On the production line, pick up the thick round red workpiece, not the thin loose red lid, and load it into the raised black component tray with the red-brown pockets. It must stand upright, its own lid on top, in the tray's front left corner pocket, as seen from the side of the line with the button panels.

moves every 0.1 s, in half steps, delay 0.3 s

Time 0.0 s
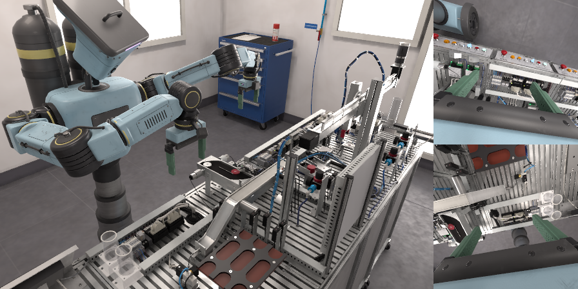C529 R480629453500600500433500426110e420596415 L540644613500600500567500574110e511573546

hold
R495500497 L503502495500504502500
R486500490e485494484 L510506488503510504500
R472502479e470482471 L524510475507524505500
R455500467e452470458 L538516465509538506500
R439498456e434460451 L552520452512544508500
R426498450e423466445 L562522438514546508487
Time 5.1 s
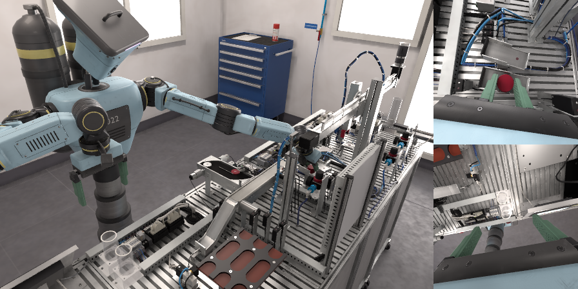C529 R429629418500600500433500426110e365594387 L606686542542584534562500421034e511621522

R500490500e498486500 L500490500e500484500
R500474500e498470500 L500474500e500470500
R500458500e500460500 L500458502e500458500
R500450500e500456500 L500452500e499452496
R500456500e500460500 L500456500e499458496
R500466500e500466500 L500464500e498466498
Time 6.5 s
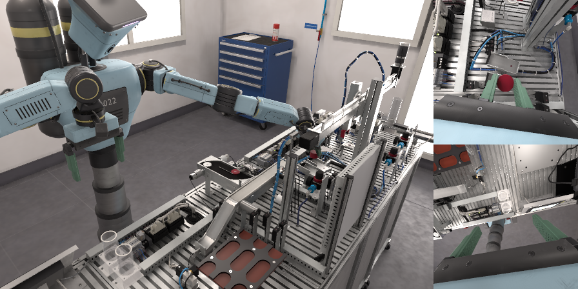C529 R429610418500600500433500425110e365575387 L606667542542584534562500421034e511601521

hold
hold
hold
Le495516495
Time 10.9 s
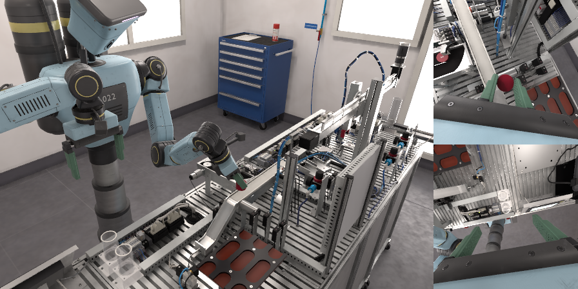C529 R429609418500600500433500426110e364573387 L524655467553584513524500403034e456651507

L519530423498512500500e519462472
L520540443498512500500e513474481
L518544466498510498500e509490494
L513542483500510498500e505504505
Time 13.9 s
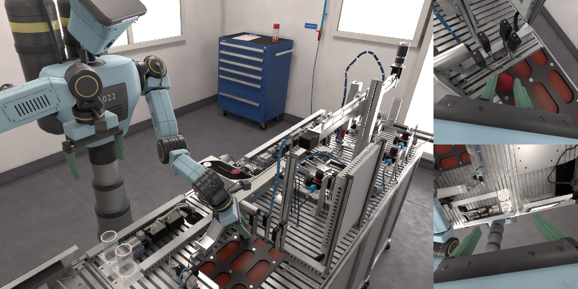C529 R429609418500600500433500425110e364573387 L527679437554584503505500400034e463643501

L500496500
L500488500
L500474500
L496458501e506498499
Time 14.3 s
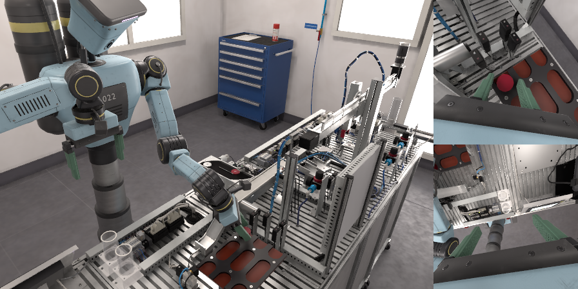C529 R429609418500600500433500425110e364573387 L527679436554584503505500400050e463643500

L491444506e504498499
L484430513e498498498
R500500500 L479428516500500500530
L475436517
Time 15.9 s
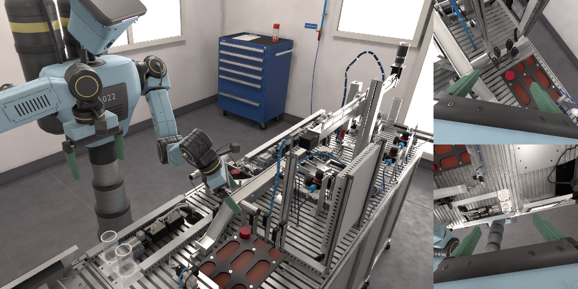C529 R429609418500600500433500426110e364573387 L518651442554584502505500400110e462643500

hold
hold
hold
hold
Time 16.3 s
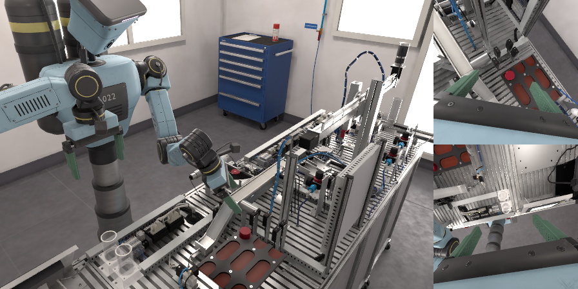C529 R429609418500600500433500425110e364573387 L518651442554584502505500400110e462643500

done
